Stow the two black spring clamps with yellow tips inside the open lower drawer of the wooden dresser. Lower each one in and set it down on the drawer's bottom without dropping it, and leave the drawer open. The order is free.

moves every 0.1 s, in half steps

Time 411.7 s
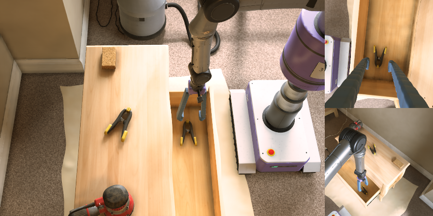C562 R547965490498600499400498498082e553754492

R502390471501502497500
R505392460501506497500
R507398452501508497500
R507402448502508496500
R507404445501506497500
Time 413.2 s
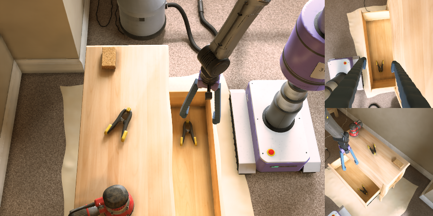C562 R548884448499600500402499521110e596686473

R442418460499510498500
R420436470499510498500
R403454480499508498500
R393474491499508498500
R389488500498510501500
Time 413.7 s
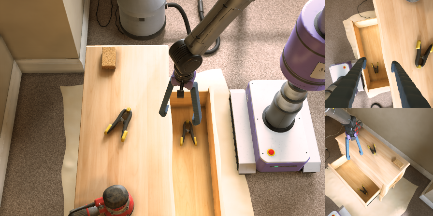C562 R527871442501600500404501529110e593688475

R388500510499510503500
R388504514499508503500
R385508513500508504500
R388508510499508505500
R389508509499508505500
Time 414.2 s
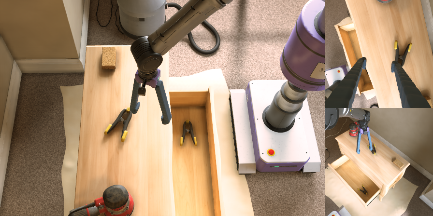C562 R493872445502600500407502538110e577706478

R389508509500508504500
R395508510500506504500
R404504510499506505500
R426504508
R450502506
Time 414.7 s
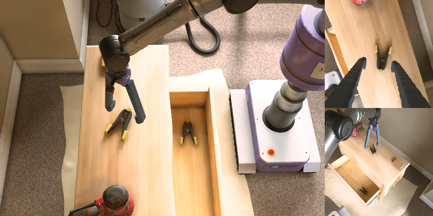C562 R469875447502600500409501542110e564730480

R476500502
hold
R500496500
hold
R500500500501500502486
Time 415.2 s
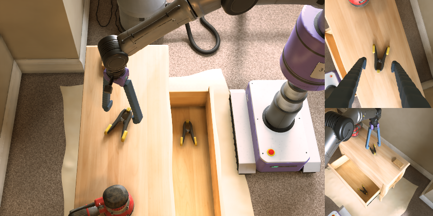C562 R467875447500600500409500542110e563732480

R498508501
R497520502500500500474
R498540504
R498552504
R499552503
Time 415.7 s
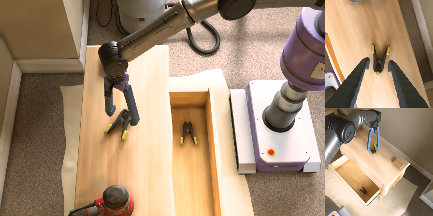C562 R467884448500600500409500542082e561737480

R498544504
R500534504
R499522503
R500510500
hold
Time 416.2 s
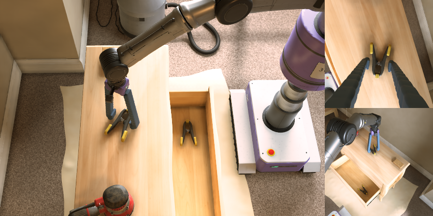C562 R466893448500600500409500542082e559742480

hold
R501496502500498500460
R499496503500498500460
R498496501500500500460
R500496500500500500460
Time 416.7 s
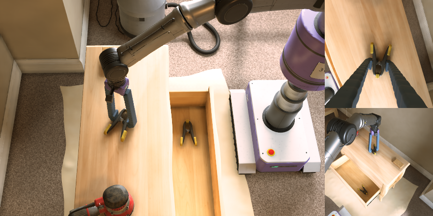C562 R466892448500600500409500541056e559742480

R500494500500500500490
R503478501498500501490
R503458501498500501490
R500430500500500500500
R500416500
